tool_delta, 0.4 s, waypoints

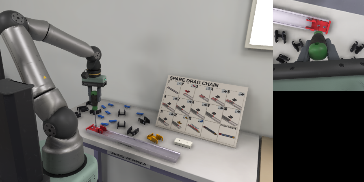R -198 416 1073, 0 100 0, -98 0 22, 32. Base. Camera 603, 1 32 95, 100 -2 0

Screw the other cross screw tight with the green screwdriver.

R500501499500500417491 B500500500
